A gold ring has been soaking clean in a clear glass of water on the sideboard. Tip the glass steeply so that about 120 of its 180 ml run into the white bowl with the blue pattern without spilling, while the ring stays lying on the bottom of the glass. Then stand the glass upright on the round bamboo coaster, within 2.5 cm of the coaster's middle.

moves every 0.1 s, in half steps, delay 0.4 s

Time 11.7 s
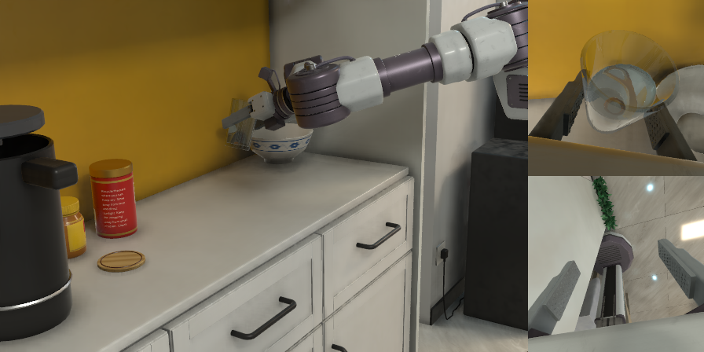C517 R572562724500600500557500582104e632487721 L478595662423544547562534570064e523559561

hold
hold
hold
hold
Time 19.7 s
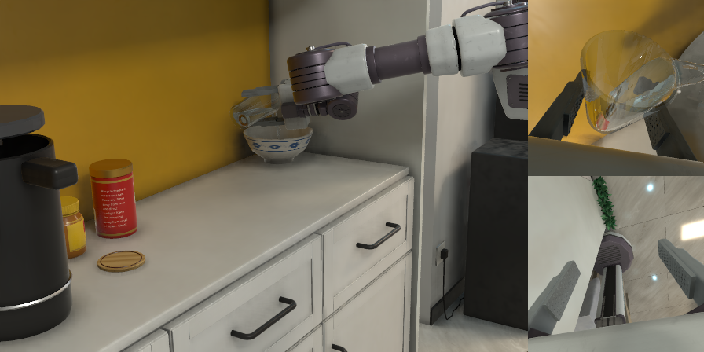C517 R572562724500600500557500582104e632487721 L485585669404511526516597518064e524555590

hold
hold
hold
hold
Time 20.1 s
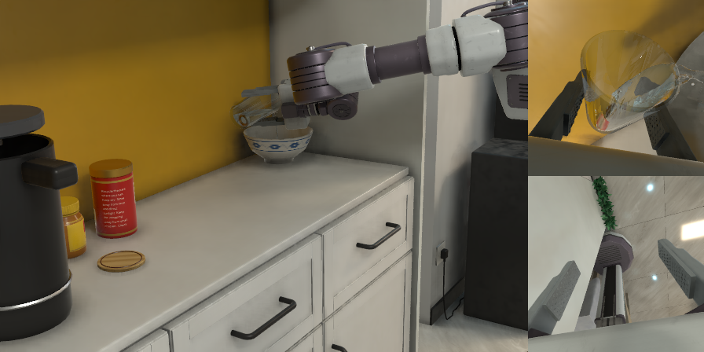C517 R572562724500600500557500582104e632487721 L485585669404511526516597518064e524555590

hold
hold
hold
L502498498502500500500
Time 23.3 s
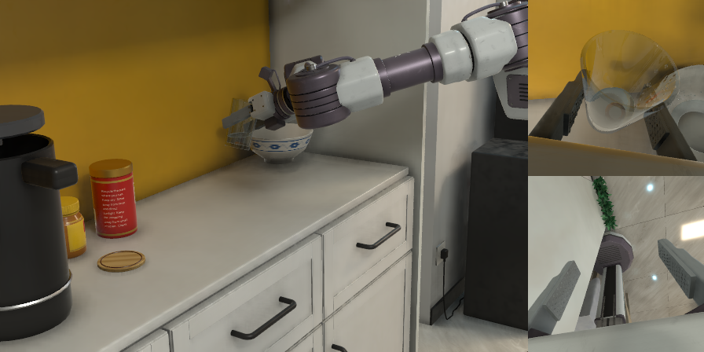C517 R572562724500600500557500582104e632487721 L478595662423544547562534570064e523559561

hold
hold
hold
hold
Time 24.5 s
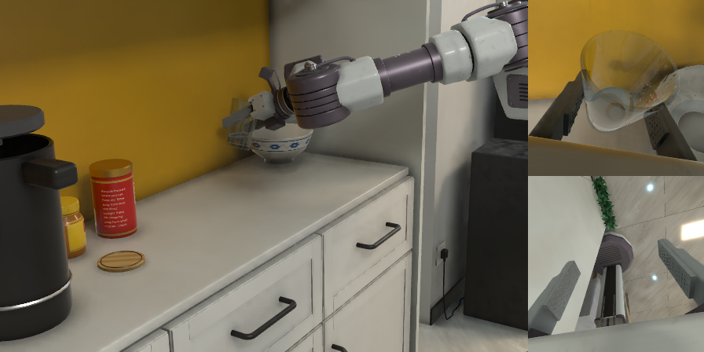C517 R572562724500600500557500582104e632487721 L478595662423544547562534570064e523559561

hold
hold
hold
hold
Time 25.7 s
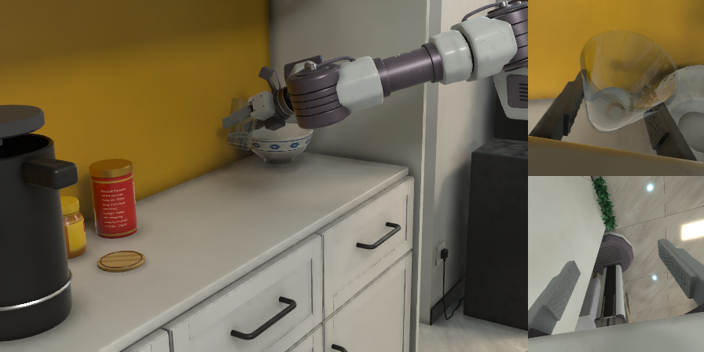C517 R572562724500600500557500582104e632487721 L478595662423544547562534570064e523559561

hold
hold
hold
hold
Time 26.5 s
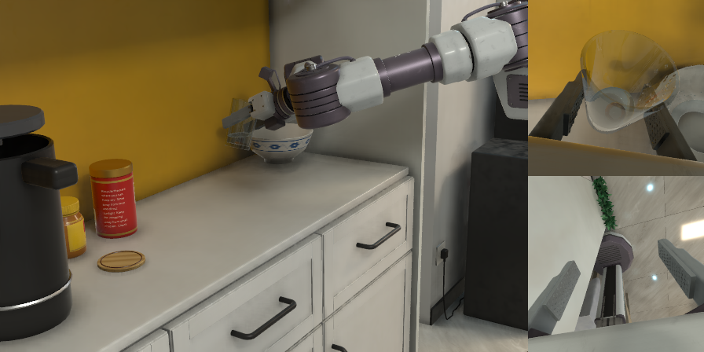C517 R572562724500600500557500582104e632487721 L478595662423544547562534570064e523559561

hold
hold
hold
hold
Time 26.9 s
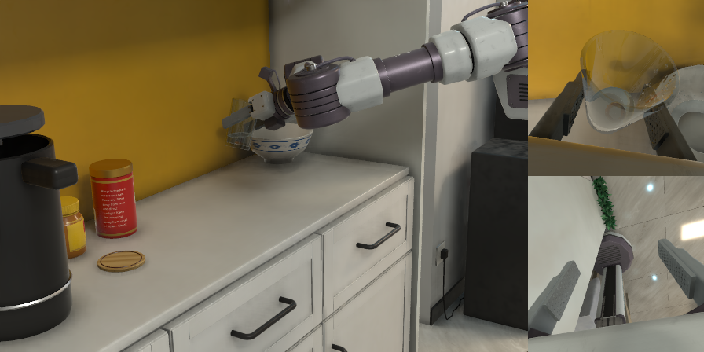C517 R572562724500600500557500582104e632487721 L478595662423544547562534570064e523559561

hold
hold
hold
hold
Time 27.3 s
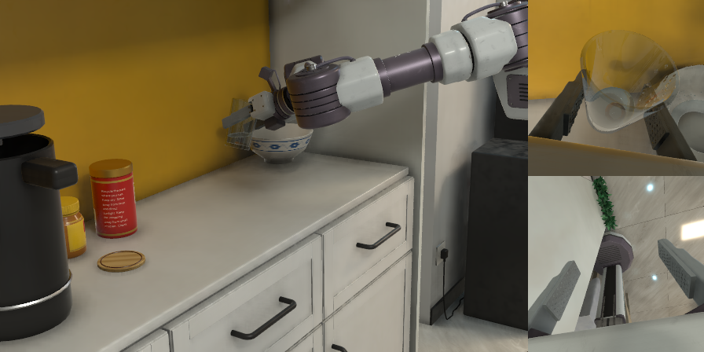C517 R572562724500600500557500582104e632487721 L478595662423544547562534570064e523559561

hold
hold
hold
hold
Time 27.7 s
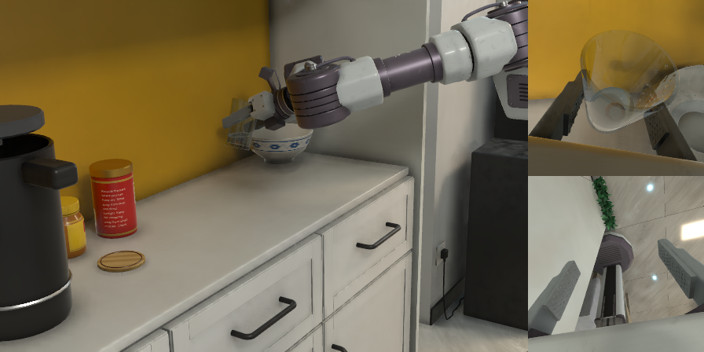C517 R572562724500600500557500582104e632487721 L478595662423544547562534570064e523559561

hold
hold
hold
hold
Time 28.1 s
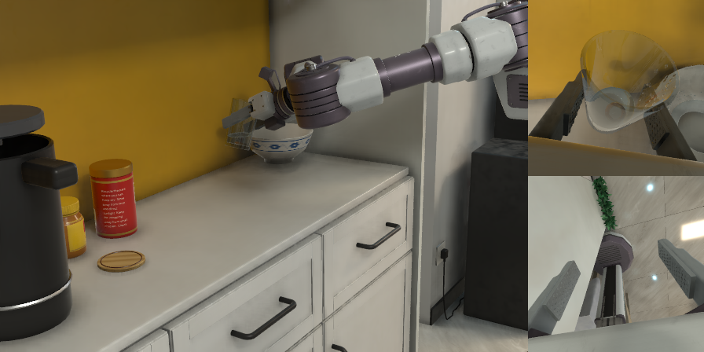C517 R572562724500600500557500582104e632487721 L478595662423544547562534570064e523559561

hold
hold
hold
hold
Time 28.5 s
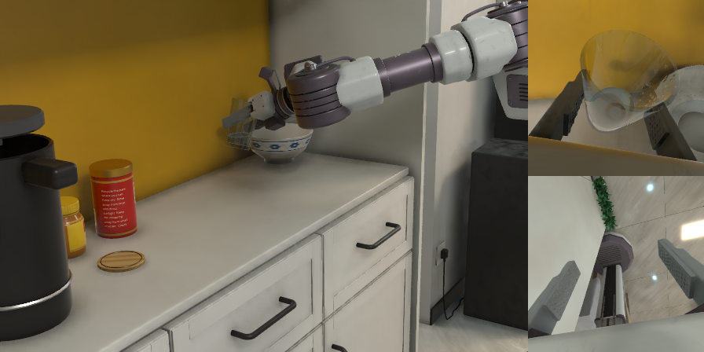C517 R572562724500600500557500582104e632487721 L478595662423544547562534570064e523559561

hold
hold
hold
hold
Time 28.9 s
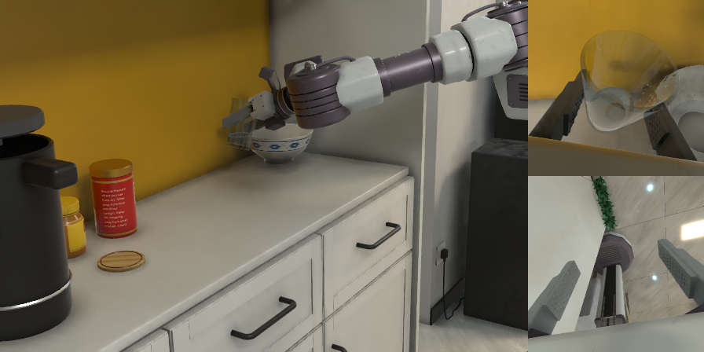C517 R572562724500600500557500582104e632487721 L478595662423544547562534570064e523559561

hold
hold
hold
hold
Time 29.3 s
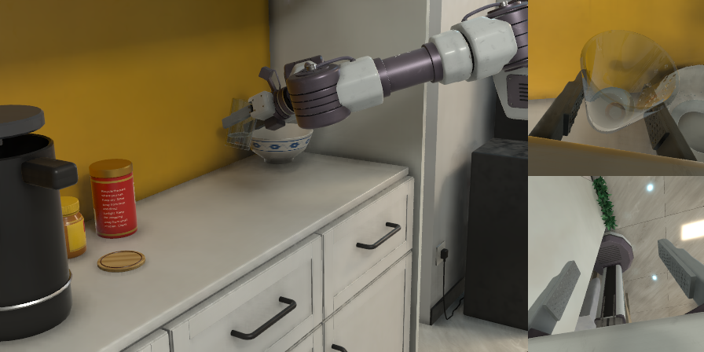C517 R572562724500600500557500582104e632487721 L478595662423544547562534570064e523559561

hold
hold
hold
hold
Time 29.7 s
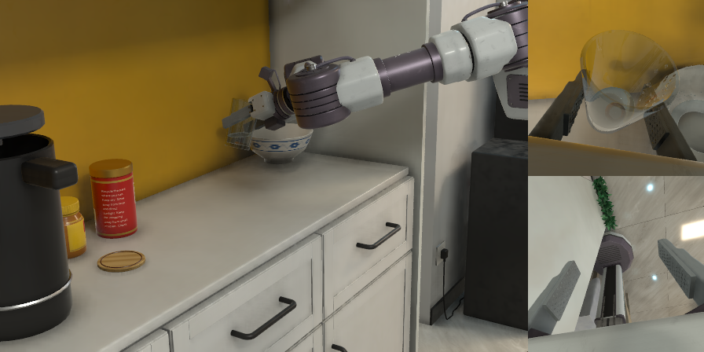C517 R572562724500600500557500582104e632487721 L478595662423544547562534570064e523559561

hold
hold
hold
hold
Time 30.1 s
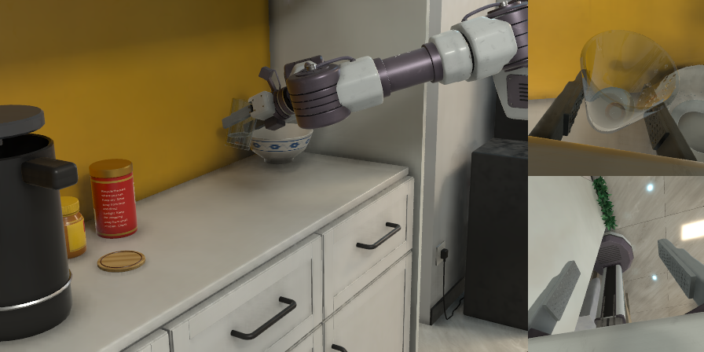C517 R572562724500600500557500582104e632487721 L478595662423544547562534570064e523559561

hold
hold
hold
hold
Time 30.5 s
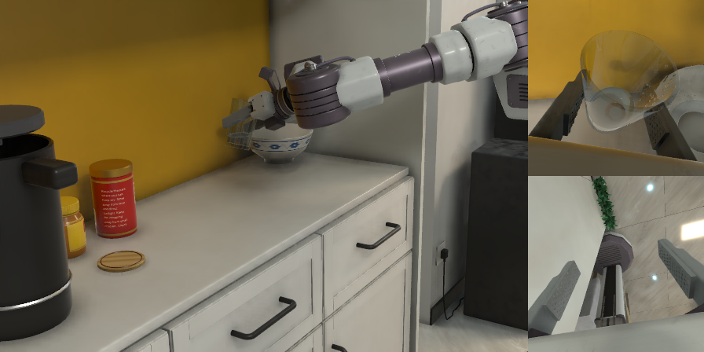C517 R572562724500600500557500582104e632487721 L478595662423544547562534570064e523559561

L503498483504500497500
L504500463508498497500e503492465
L503502439509496495500
L500502423511494492500
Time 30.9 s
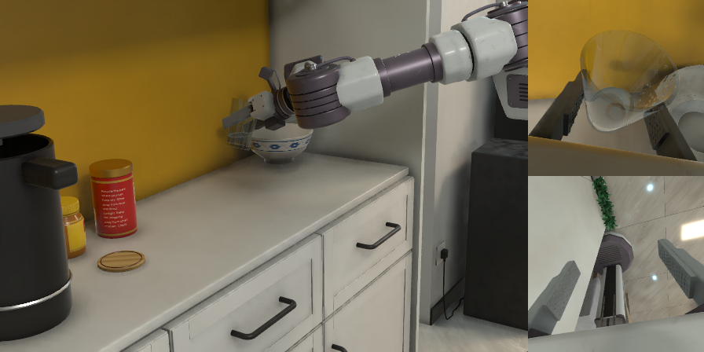C517 R572562724500600500557500582104e632487721 L478595662423544547562534570064e523559561

L495504404513494490500
L493504392515494490500
L488504384515492490500
L484502383515492490500e545474398
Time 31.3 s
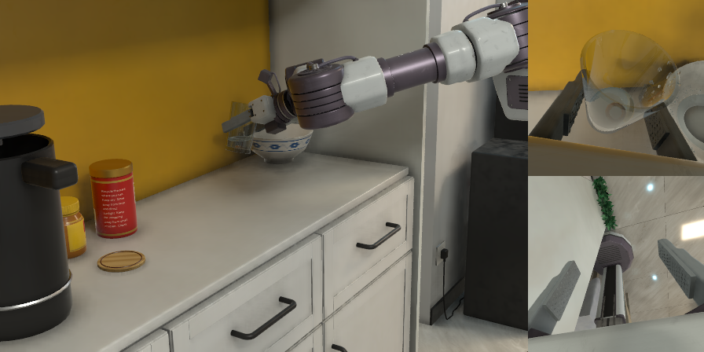C517 R572562724500600500557500582104e632487721 L478596654424544547562529573064e524558555

L480502386513492490500e546468408
L478500386513492492500e550466415
L476502386511492492500
L472500385509492493500
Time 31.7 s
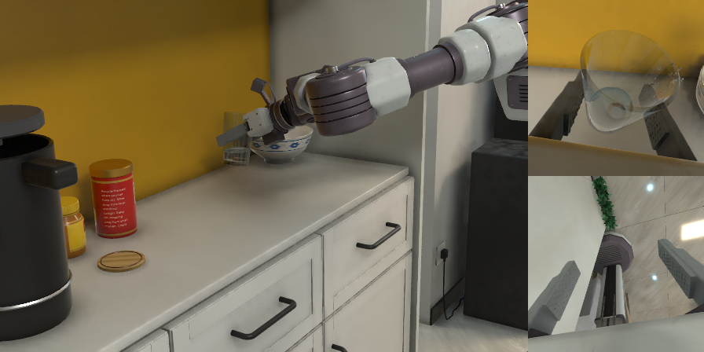C517 R572562724500600500557500582104e632487721 L476597632425545548560517578064e530556534

L468498388509492493500
L464496388507490495500
L461496389504490497500
L459494389502492498500
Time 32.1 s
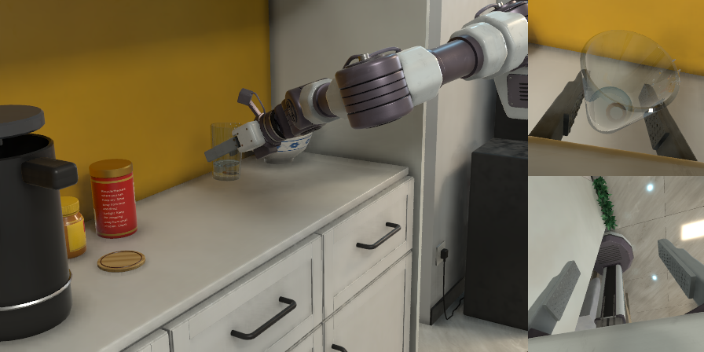C517 R572562724500600500557500582104e632487721 L471598609425546548556506582064e541549515

L455494392502492500500
L453494392500492500500
L451494394500492500500
L449492395500490500500
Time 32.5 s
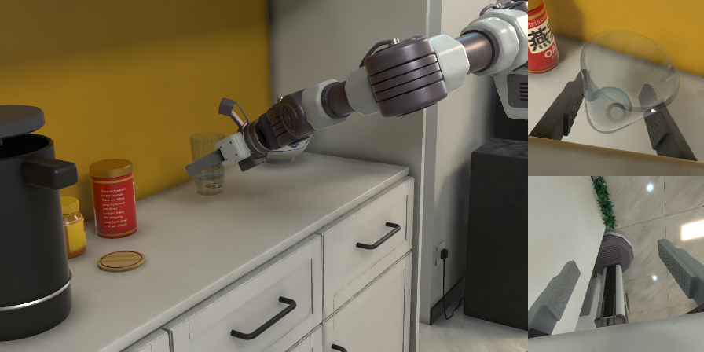C517 R572562724500600500557500582104e632487721 L463598587424547545551501586064e550542505

L446494399500492500500
L442494402498492502500
L438496402498492502500
L437500409500492500500
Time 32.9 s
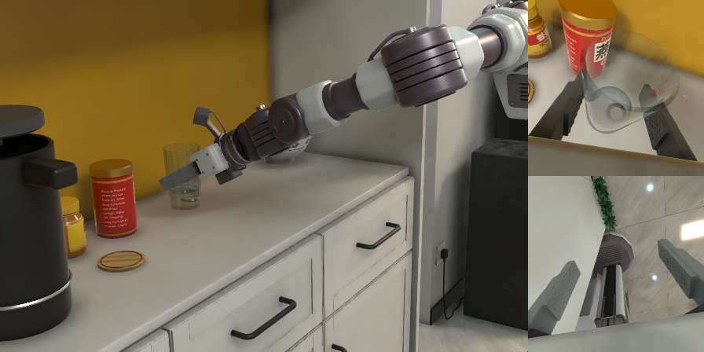C517 R572562724500600500557500582104e632487721 L453598565422547542547500588064e555538500

L441508420500494500500
L449516435500494500500
L467522459
L482524478
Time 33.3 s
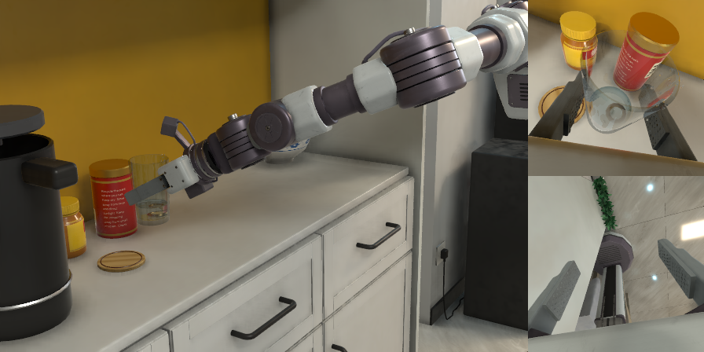C517 R572562724500600500557500582104e632487721 L441597545420547538543500590064e555538500

L495516493
L502506500
hold
hold
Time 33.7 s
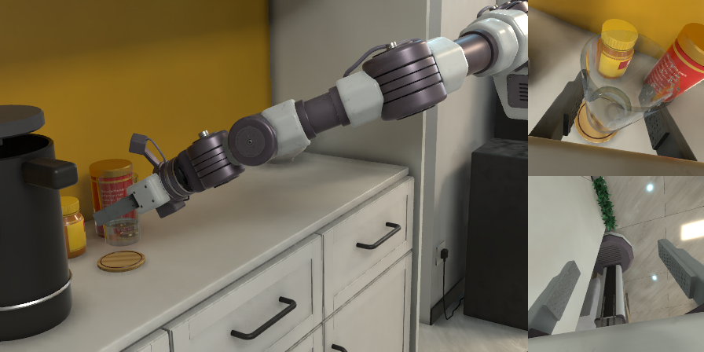C517 R572562724500600500557500582104e632487721 L431602534419547536540500592064e550543505

hold
hold
hold
L505494503
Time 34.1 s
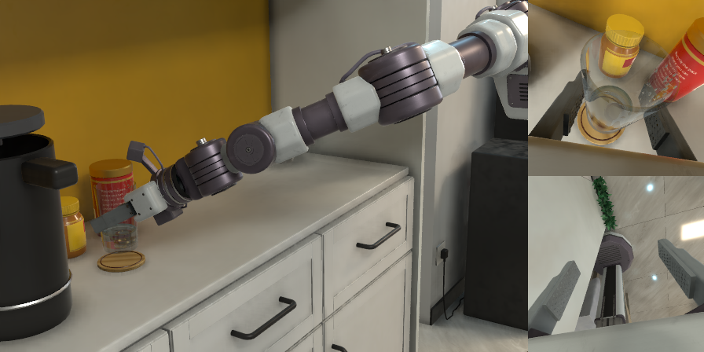C517 R572562724500600500557500582104e632487721 L430604533419547535540500592064e549545506

hold
hold
hold
L504506501
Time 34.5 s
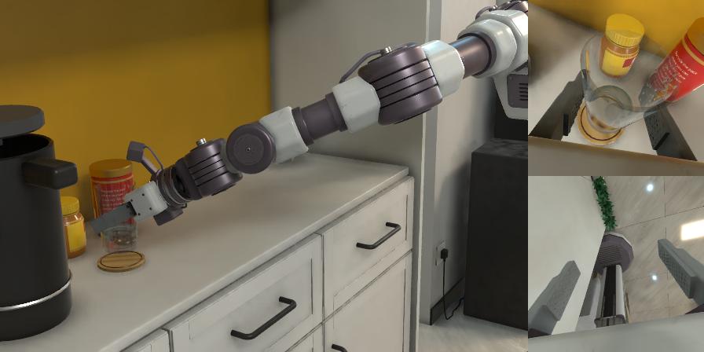C517 R572562724500600500557500582104e632487721 L430604533419547535540500592064e549545506

L504516501
L504520501
L502512500
L504508499
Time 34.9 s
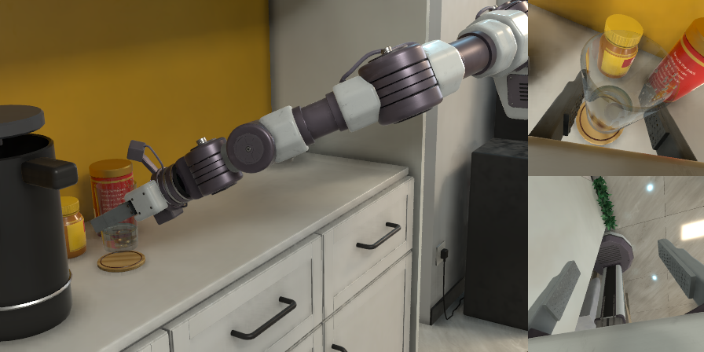C517 R572562724500600500557500582104e632487721 L430604533419547535540500592064e549545506

L504504499
hold
L504496501
hold
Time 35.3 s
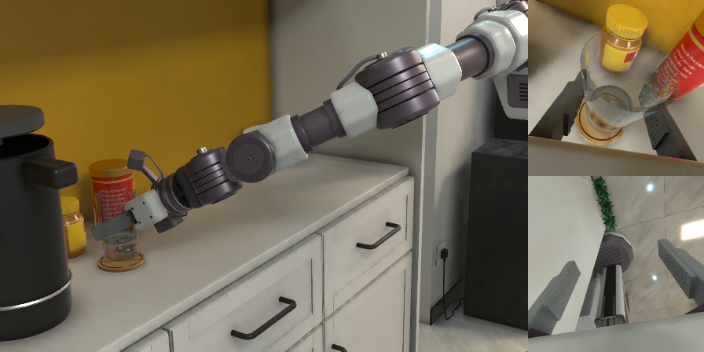C517 R572562724500600500557500582104e632487721 L430607534419547535540500592064e548547507

hold
hold
L504496501500500500519
hold
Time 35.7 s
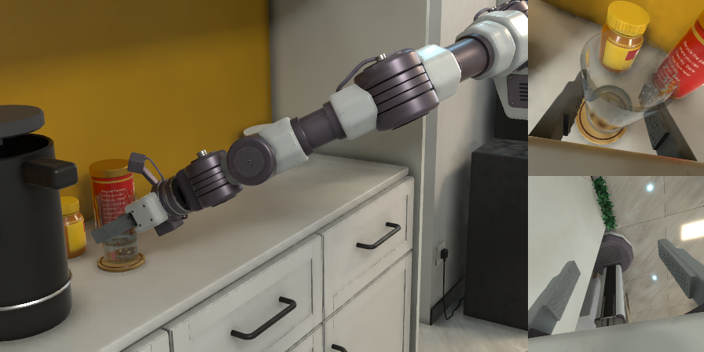C517 R572562724500600500557500582104e632487721 L430608533419547535540500592064e548547508

hold
hold
hold
hold
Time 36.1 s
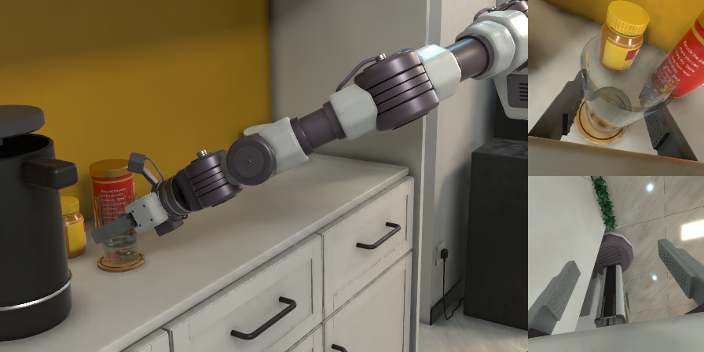C517 R572562724500600500557500582104e632487721 L430608534419547535540500592067e548547508

L512496496500500500509
L527488490
L548478480498500500521
L566470472498500498500
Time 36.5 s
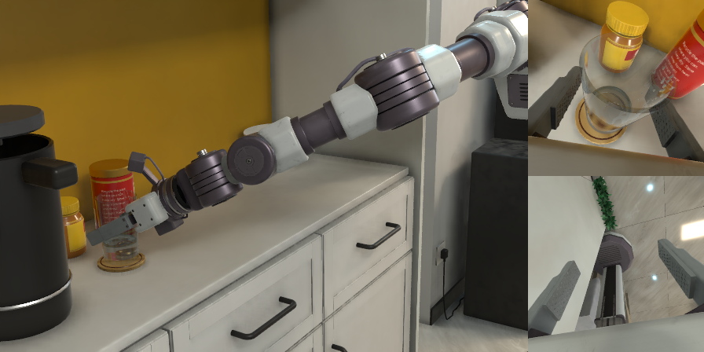C517 R572562724500600500557500582104e632487721 L430608534419547535540500592083e548547508

L580462467497500494500e553446453
L586456464497500492500e562444454
L586452464496502490500e568446457
L582450465496502488500
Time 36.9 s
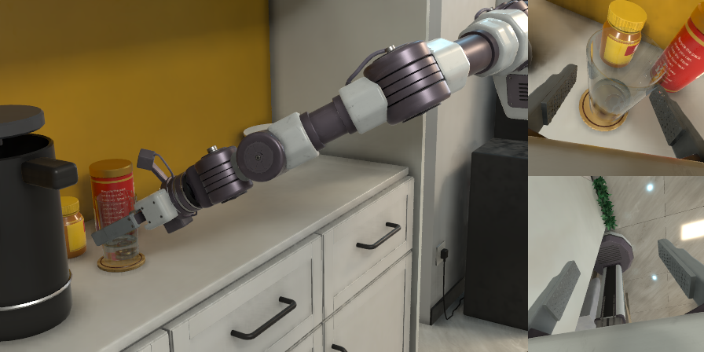C517 R572562724500600500557500582104e632487721 L436606531419547535540500592101e551544504

L570456471496502486500
L559464477496500488500
L540474486497500492500
L521486493
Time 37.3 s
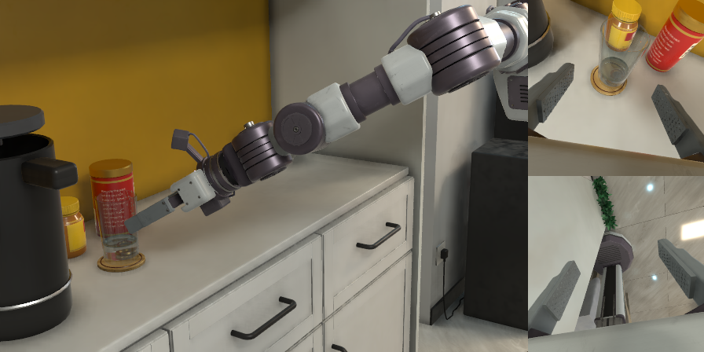C517 R572562724500600500557500582104e632487721 L452598524422552533539500592104e564532495

hold
hold
hold
hold
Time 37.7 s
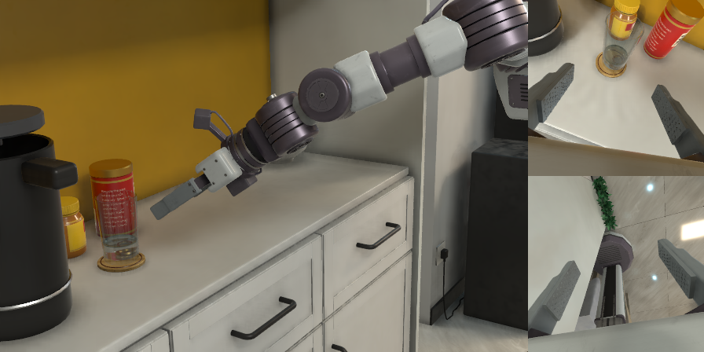C517 R572562724500600500557500582104e632487721 L462591520425558532539500592104e574524490

hold
hold
hold
hold
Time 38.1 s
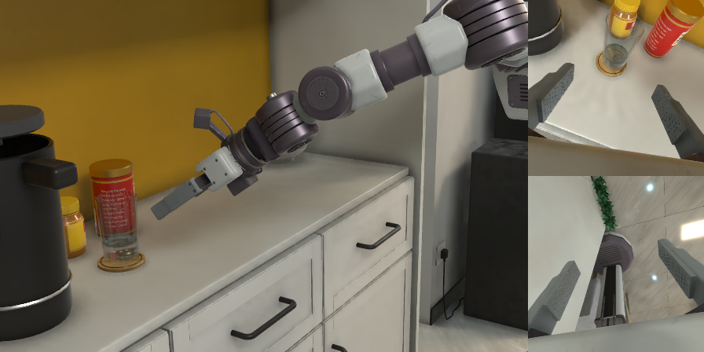C517 R572562724500600500557500582104e632487721 L462592519425558532539500592104e574523490

hold
hold
hold
hold
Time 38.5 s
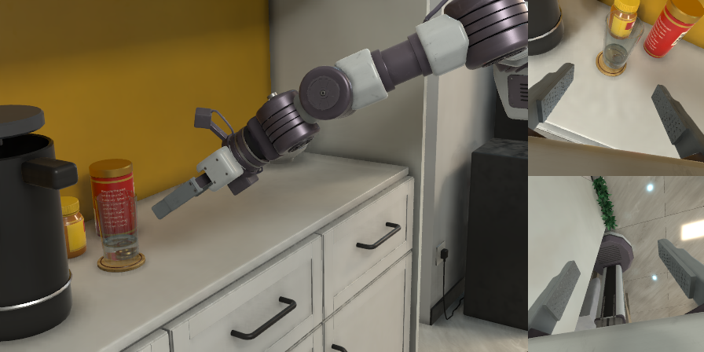C517 R572562724500600500557500582104e632487721 L462591519425558532539500592104e574523490

hold
hold
hold
hold
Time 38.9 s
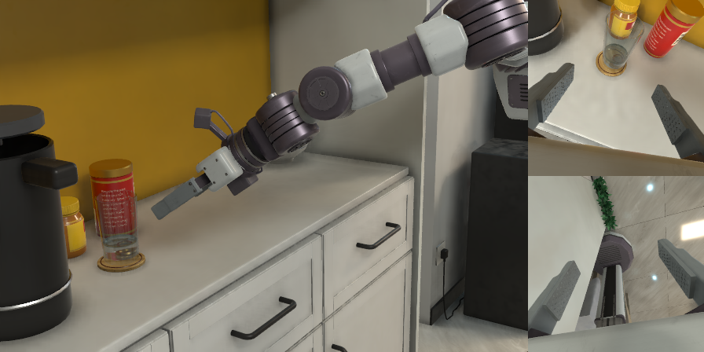C517 R572562724500600500557500582104e632487721 L462592519425558532540500592104e574523490

hold
hold
hold
hold
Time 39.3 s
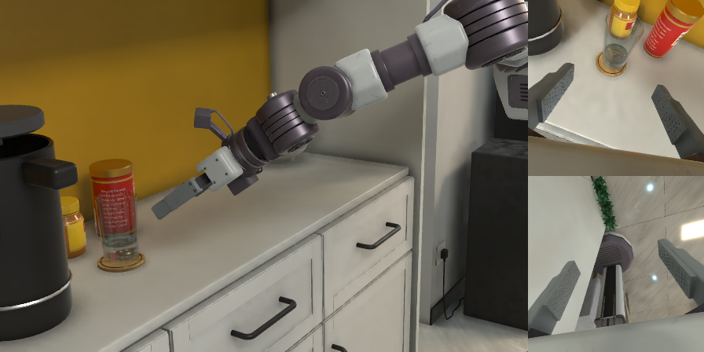C517 R572562724500600500557500582104e632487721 L462592519425558532540500592104e574523490

done
